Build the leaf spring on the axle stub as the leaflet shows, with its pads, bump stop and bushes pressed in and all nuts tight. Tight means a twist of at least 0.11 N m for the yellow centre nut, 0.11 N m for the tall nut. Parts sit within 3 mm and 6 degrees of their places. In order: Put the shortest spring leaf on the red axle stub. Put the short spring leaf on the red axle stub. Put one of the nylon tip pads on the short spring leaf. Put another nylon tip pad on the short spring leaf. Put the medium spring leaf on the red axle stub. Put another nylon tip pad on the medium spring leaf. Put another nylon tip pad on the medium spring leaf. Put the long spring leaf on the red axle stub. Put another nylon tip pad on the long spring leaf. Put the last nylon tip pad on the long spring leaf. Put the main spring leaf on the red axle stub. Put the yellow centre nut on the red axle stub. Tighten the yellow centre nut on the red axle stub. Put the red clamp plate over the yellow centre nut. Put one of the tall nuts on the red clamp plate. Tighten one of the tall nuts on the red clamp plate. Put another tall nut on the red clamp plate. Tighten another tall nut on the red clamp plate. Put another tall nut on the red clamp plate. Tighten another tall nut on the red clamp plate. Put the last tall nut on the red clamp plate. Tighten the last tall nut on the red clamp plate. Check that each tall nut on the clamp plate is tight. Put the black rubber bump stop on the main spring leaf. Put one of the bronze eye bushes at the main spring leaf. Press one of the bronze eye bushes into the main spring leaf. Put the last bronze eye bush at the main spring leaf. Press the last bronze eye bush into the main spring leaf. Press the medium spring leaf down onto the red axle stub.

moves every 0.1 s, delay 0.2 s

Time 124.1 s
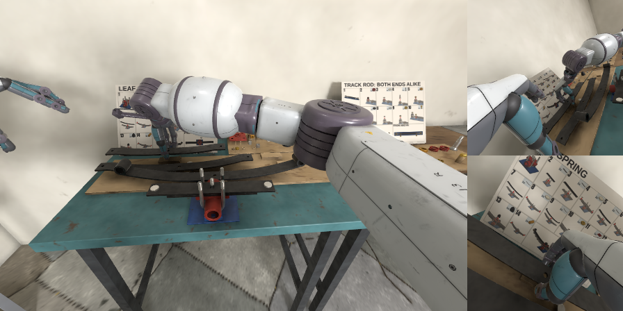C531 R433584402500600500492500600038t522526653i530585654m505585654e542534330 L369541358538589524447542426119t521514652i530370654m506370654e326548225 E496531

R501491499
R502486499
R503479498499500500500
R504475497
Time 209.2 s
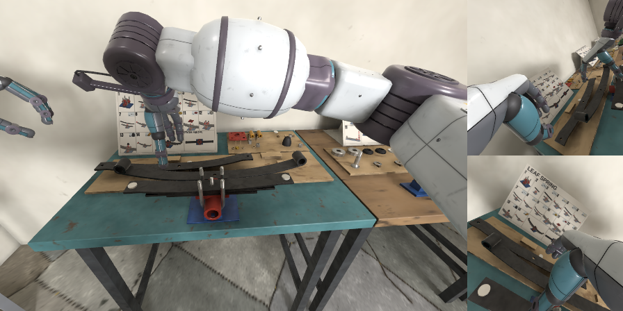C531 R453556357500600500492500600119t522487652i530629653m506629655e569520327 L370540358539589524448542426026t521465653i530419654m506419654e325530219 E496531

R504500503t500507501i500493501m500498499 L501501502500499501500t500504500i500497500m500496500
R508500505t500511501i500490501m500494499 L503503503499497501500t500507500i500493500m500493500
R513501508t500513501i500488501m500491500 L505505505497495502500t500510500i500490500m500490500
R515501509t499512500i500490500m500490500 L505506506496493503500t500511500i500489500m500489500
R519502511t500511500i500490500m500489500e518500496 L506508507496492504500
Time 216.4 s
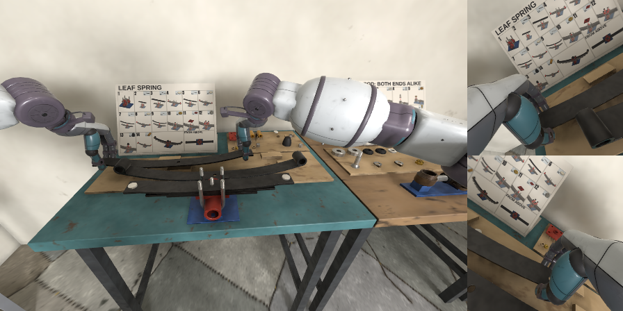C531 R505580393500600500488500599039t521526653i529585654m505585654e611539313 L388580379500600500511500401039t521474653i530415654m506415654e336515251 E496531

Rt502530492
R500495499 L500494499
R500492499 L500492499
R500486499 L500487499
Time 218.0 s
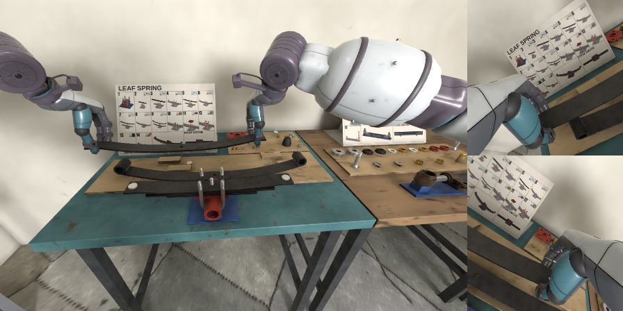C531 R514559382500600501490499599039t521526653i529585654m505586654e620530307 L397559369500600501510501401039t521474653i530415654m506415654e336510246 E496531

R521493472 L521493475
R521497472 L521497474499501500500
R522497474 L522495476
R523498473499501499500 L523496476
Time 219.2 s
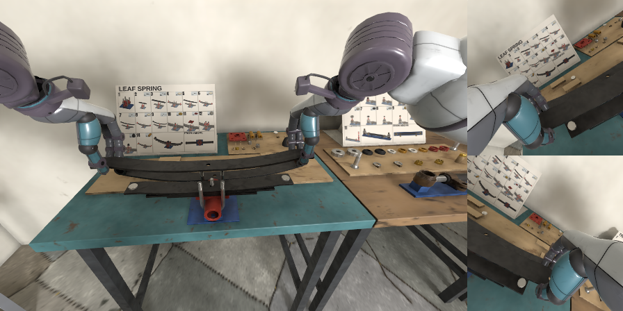C531 R539557351500600500493500600039t521526653i529585654m505586654e646531282 L421557342499600500508500400039t521474653i530415654m506415654e334508240 E496531

L501501499
R500499499
hold
R500498499
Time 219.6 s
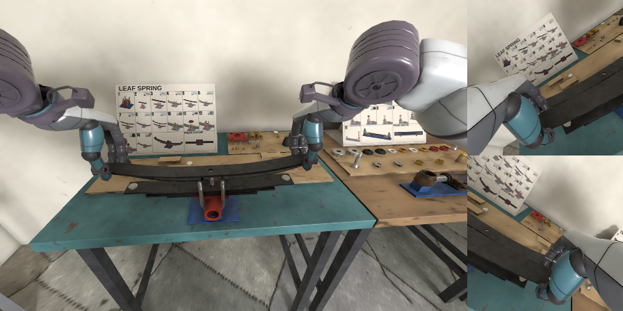C531 R540559349500600500493500600039t521526653i529585654m505586654e647531280 L422559340500600500508500400039t521474653i530415654m506415654e334509240 E496531

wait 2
R500499499 L500499500
R501501499 L501501499
R501503499 L501503499
R501504499 L500504498
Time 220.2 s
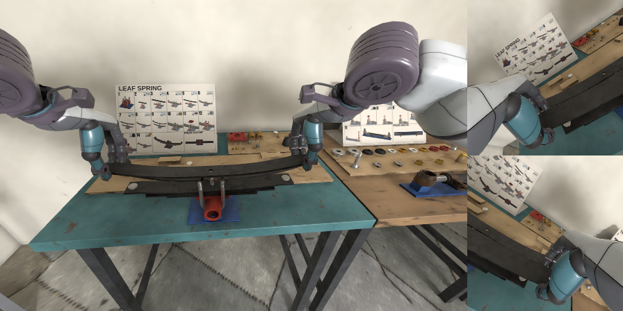C531 R540560349500600500493500600039t521526653i529585654m505586654e647531280 L422559340500600500508500400039t521474653i530415654m506415654e334509240 E496531

R501505498 L499505499
R501505498 L499506499
R501505499 L500506500
R500504500 L500505500
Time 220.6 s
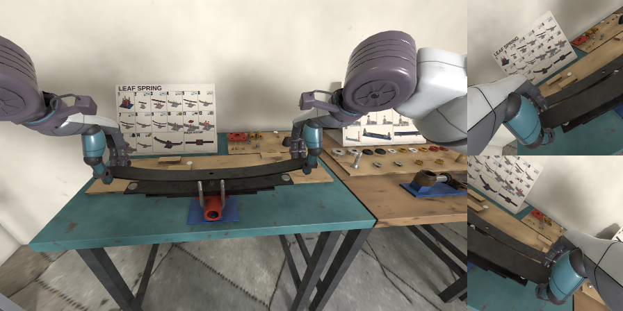C531 R541562349500600500493500600039t521526653i529585654m505585654e647532279 L422562340500600500508500400039t521474653i530415654m506415654e334510240 E496531

R500502500
hold
hold
hold
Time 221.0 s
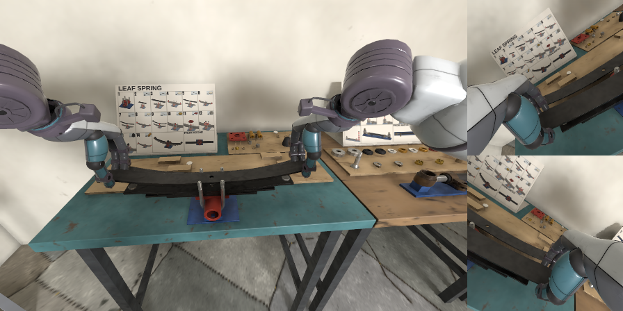C531 R541565349500600500493500600039t521526653i529585654m505586654e648533279 L422565340500600500508500400039t521474653i530415654m506415654e334510241 E496531

R501499499 L500499499
R501501500 L499501500
R501503500 L499503500
R501504500 L499504499
R501504500 L499505499
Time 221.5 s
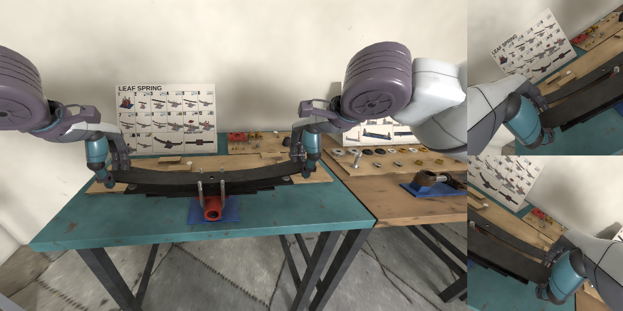C531 R541565349500600500493500600039t521526653i529585654m505586654e648534279 L422565340500600500508500400039t521474653i530415654m506415654e334510241 E496531

R501504499 L499505499
R501505498m501491497 L499505499
R501505498 L499505499
R500503499 L499504499
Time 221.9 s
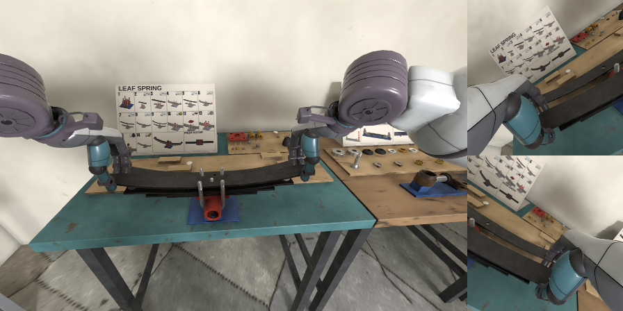C531 R541568349500600500493500600039t521526653i529585654m505585654e648535278 L422568340500600500508500400039t521474653i530415654m506415654e333511241 E496531

R500502499 L500502499
hold
hold
hold
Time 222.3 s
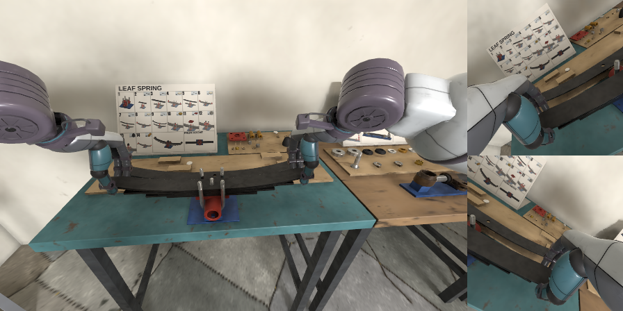C531 R541570349500600500493500600039t521526653i529585654m506586654e648536278 L422570340500600500508500400039t521474653i530415654m506415654e333512241 E496531

hold
hold
R501497499
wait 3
R500499499t501515497i500490498m500495499 L499499499t501484497i500509498m500506498
R500500500t499500500i500499500m500499500 L499500498t499500500i500501500m500501500
Rt500499500i500501500m500501500 Lt500501500i500499500m500499500
hold
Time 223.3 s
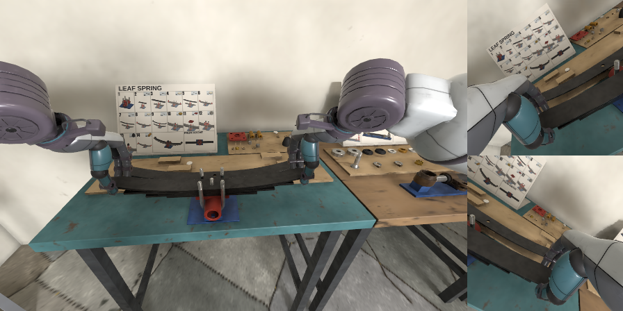C531 R541570349500600500493500600039t521526653i529585654m506586654e648536278 L422570340500600500508500400039t521474653i530415654m506414655e333512241 E496531

Rt500500499i500501500m500501500 L500500499500500500500t500500499i500499500m500499500
Rt500499500 Lt500501500
Rt500496500i500505500m500505500 Lt500505500i500495500m500495500
Rt500493500i500510499m500510499 L500500500t500507500i500491500m500490499
Rt500496500 Lt500504500i500491500
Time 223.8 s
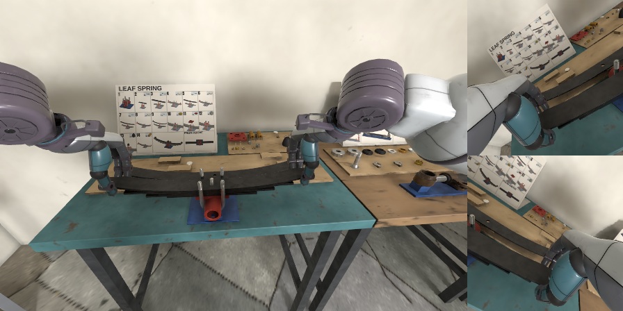C531 R541570349500600500493500600044t521523653i530588655m506588655e648536278 L422570340500600500508500400044t521477653i530412655m506412655e333512241 E496531

Rt500499500i500504500m500504500 Lt500501500i500496500m500496500
Lt500499500
hold
Lt500499500
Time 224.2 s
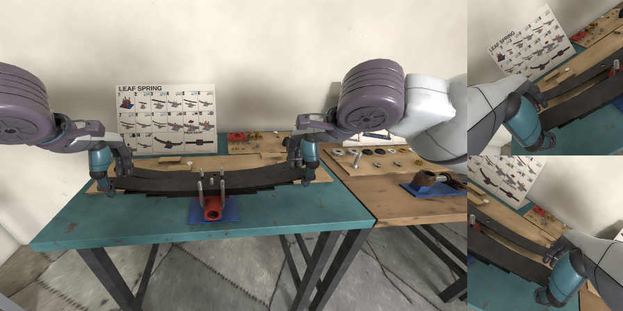C531 R541570349500600500493500600057t521519653i530596654m506597654e648536278 L422570340500600500508500400057t521481653i530404655m505403655e333512241 E496531

hold
R501501500 L500501499
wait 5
L500500501
R499500500
Re502496499
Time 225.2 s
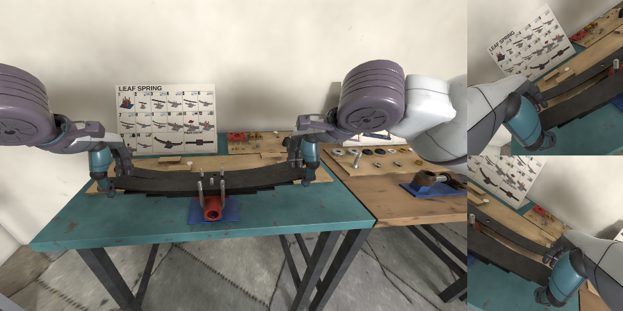C531 R541571349500600500493500600056t521519653i530596655m506596654e648536278 L422571340500600500508500400056t521481653i530404655m505404655e333512241 E496531

hold
hold
R501497500 L499496500
R501494501 L499492501
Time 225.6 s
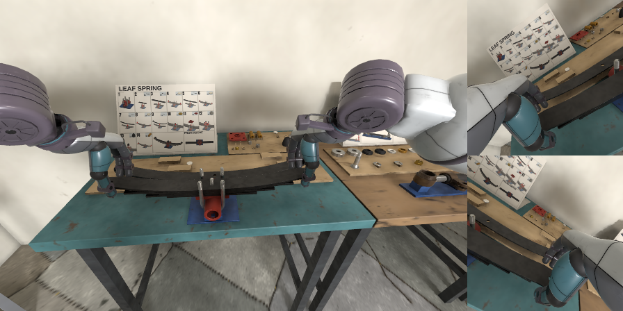C531 R541571349500600500493500600056t521519653i530596655m506596654e648536278 L422571340500600500508500400056t521481653i530404655m505404655e333512241 E496531

R500490501 L500486501
R499488500 L500482501
R499483500 L498478502e500497498
R499479500500499500500e498490502 L494476503501501499500
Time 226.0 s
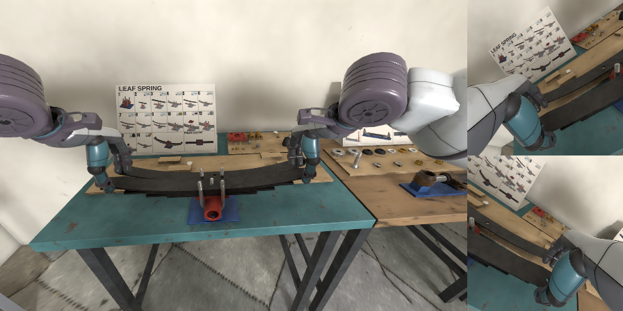C531 R541568349500600500493500600056t521519653i530596655m506596654e648535278 L422567340500600500508500400056t521481653i530404655m505404655e333511241 E496531

R494479502500497500500 L484478506503506497500
R488482506501495500500 L474480508506511496500
R480490512500492500500 L466487508507513495500
R474494518500489500500 L464489508507513494500e487531466
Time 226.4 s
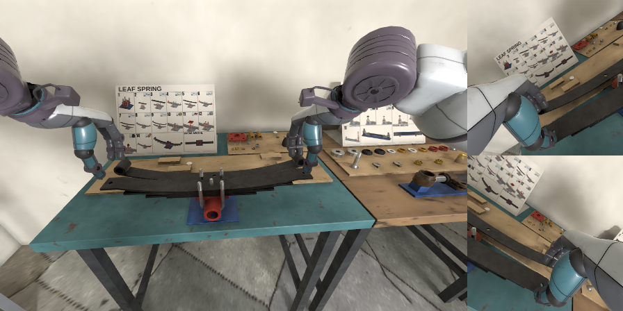C531 R539560350500600500490500599056t521519653i530596655m506596654e647532280 L418557342502600503502503400056t521481653i530404655m505404655e332511237 E496531

R472497521500487500500e481497522 L464490509507513494500
R472497520500487500500 L466489509507513494500
R472495518500487500500 L466487510508513494500
R471497517500487501500 L466490510507513494500
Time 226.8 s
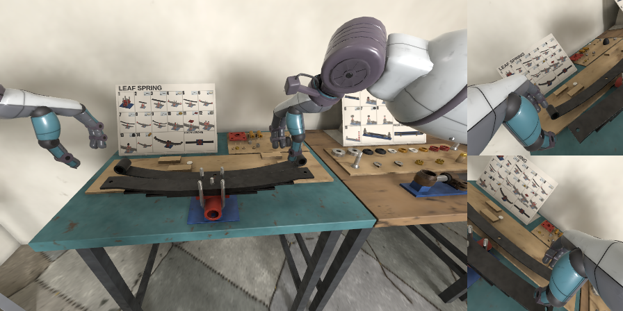C531 R529557357501600500474500597056t521519653i530596655m506596654e641531288 L404552346511599512483514402056t521481653i530404655m505404655e327522223 E496531

R472497517501487501500 L465491512507513494500
R474497517501488501500 L466491512507513495500
R476497516500489501500e482498516 L467490510507512495500
R478497514500491500500 L469489509507512495500
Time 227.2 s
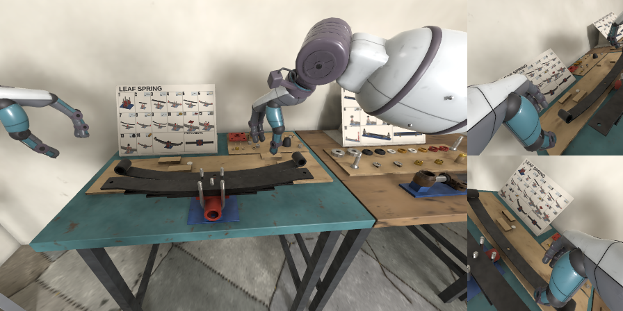C531 R517556365500600500456500590056t521519653i530596655m506596654e632531297 L390547351522596519467525409056t521481653i530404655m505404655e325528216 E496531

R480497512501492500500 L472491508506511495500
R481497510501492501500 L476492508505509496500
R485497509500493501500 L480495508504508497500
R488498507500495500500 L484496508503507498500
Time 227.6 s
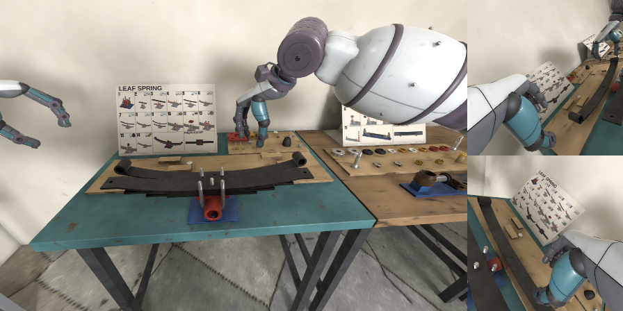C531 R508554370501600500444500583056t521519653i530596655m506596654e625530304 L378542355532592523454536419056t521481653i530404655m505404655e325529215 E496531

R490498505500496500500 L486496506503505498500
R490498504500496500500 L488496503502504498500
R494498503 L493498501
hold
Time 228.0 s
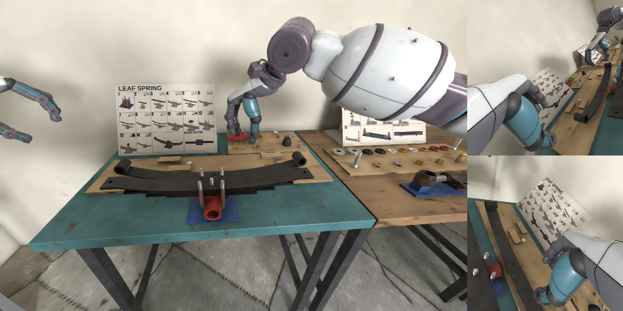C531 R502553373500600500438501578056t521519653i530596655m506596654e620530307 L371540358538589524448542425056t521481653i530404655m505404655e325528218 E496531

hold
hold
L500500500501500500500
hold
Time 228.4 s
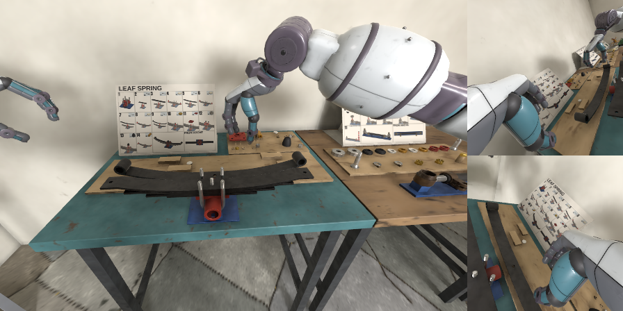C531 R501553374500600500437500578056t521519653i530596655m506596654e618530308 L370540358539589524448542426056t521481653i530404655m505404655e325528219 E496531

Rt500497501i499505501m500495498 L499500500500500500500
Rt500487502i497516502m500475485
Rt500477501i494525500m501465466
Rt501476499i494523498m502466449
